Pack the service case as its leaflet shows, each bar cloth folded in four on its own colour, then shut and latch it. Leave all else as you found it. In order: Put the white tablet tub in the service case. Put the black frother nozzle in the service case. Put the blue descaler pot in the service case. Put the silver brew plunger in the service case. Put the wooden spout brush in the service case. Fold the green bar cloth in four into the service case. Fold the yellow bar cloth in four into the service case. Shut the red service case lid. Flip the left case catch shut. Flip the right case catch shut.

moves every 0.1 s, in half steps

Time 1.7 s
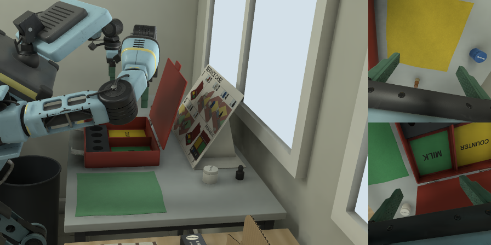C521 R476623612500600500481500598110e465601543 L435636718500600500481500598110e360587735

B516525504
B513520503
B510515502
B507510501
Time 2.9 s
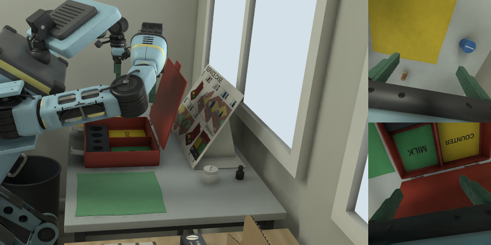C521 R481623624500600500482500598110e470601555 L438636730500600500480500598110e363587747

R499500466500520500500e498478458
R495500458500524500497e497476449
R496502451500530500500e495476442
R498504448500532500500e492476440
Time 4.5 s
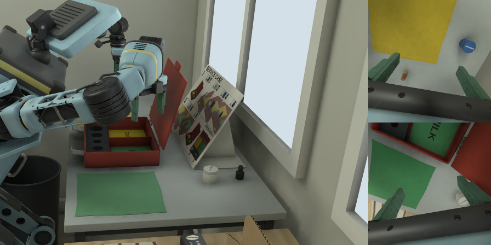C521 R482627586500600500567500574102e461592514 L438636730500600500480500598110e363587747

R509510463500532500500
R513512464502532501500
R519512467503534500500e485504470
R523512467503534500496
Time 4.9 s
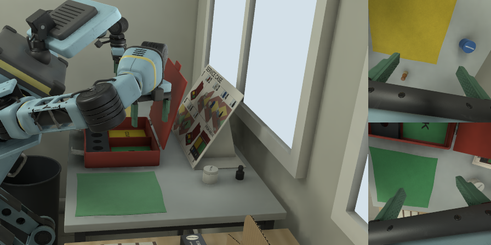C521 R485630577500600501585500552097e458593507 L438636730500600500480500598110e363587747

R528510468502534501500
R531512468502532501500
R533516468503532500500
R534518471503534500496
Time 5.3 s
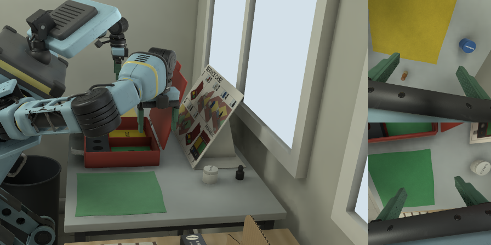C521 R492633570500600503596499530093e456596502 L438636730501600500480500598110e363587747

R536518475502534501500
R537518479502534501500
R538518481503534500500
R538518484503532500496
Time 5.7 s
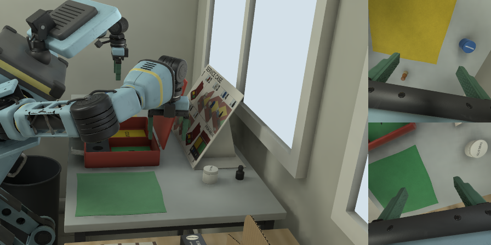C521 R499637565500600505600500504089e456598501 L438636730500600500480500598110e363587747

R537518489503532500500e503498505
R535518497503532500500e503500505
R534516502503534500500
R536518503503534500495
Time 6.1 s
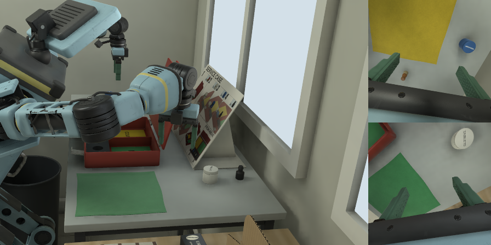C521 R506640564501600507598500482085e457599502 L438636730500600500480500598110e363587747

R536522506501532498500
R538524510501532498500
R540524514501534498500
R542524515502534497495
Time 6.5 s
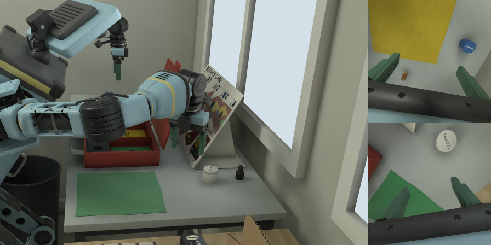C521 R516645566503600508589500455080e461601507 L438636730500600500480500598110e364587747

R540524517502532497500
R541526520501534498500
R543528524501534498500
R544526528502532497496
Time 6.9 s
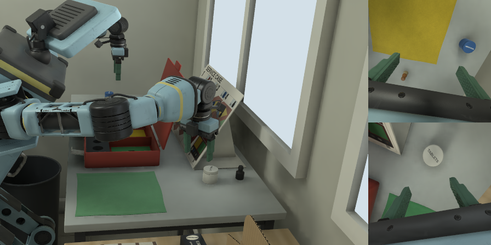C521 R525651570507599508575500434075e465603514 L438636730500600500480500598110e363587747

R540524527502528497500
R533522523501524498500
R523516519501518498500
R516512512501512498500
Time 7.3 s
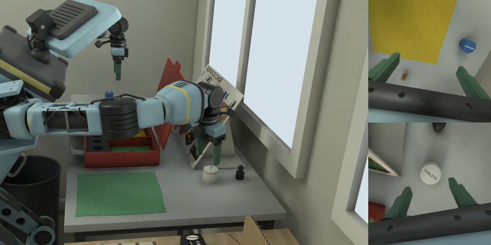C521 R532656575509599507561500421071e468605522 L438636730500600500480500598110e363587747

R508504506
R502500501500502500503
Re500492503
R500500500500500500497
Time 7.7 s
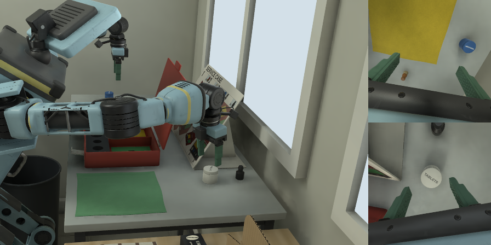C521 R533657576509599507559501419074e468605523 L438636730500600500480500598110e364587747

hold
hold
R503506500
R506512499500500500497
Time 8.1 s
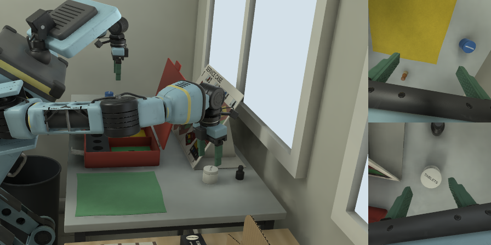C521 R533657576509599507559500419070e468605523 L438636730501600500480500598110e363587747

R507518501500500500507
R507522501
R507528501498498499500
R506530499498498499496
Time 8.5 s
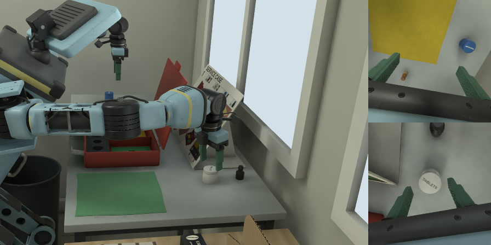C521 R535662576510599507560500420067e469607525 L438636730500600500480500598110e363587747

R503528500
R500524500
R500518500
R501512498
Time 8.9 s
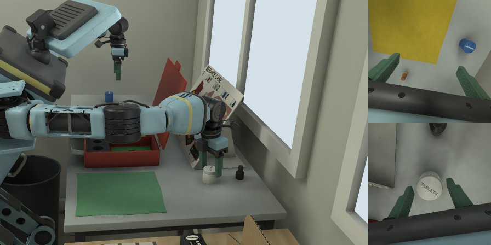C521 R535667576510599507560500420063e469610525 L438636730500600500480500598110e363587747

hold
R500502500500500500503
R500500500500500500495
R500500500500500500495
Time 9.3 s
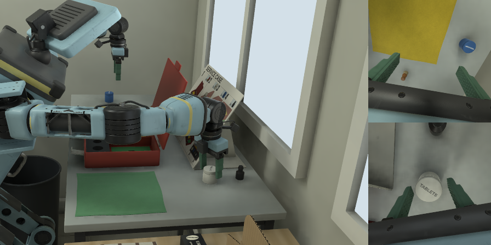C521 R535668576510599507560500420059e469610525 L438636730500600500480500598110e363587747

R500500500500500500495
hold
hold
R500500500500500500495
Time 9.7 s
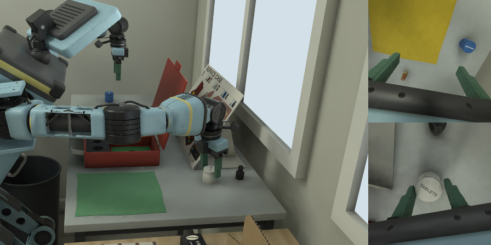C521 R535668576510599507560500420054e469610525 L438636730500600500480500598110e363587747

hold
R500500500500500500495
hold
R500500500500500500495
hold
R500500500500500500495
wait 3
